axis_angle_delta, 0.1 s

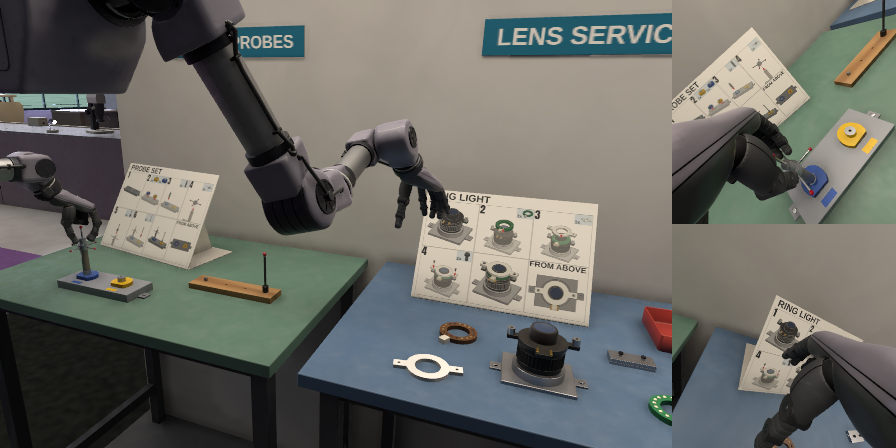R 584 -428 1120, 7 3 -100, 91 -41 5, 96, tips 15 -12 123, 26 105 124, 5 106 125, -16 106 122, -40 102 103. L 389 410 1015, -2 0 -100, -96 28 1, 24, tips 15 -28 124, 22 -66 125, 5 -68 125, -12 -41 61, -27 -38 55. Base. Camera -449 -623 1399, 90 34 -28, 36 -93 2

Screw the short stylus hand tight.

right position: 0.0 0.0 0.0; rotation: -0.92 0.04 -0.39 0.1; thumb: 0.0 0.0 0.0
left position: 0.2 -0.1 0.0; rotation: 0.02 -0.03 1.00 27.4; gripper: 2.3; thumb: 0.0 0.0 0.0; index: 0.0 0.0 0.0; middle: 0.0 0.1 0.0; ring: 0.0 0.1 0.4; little: 0.0 0.1 0.3
base: 0.0 0.0 0.0
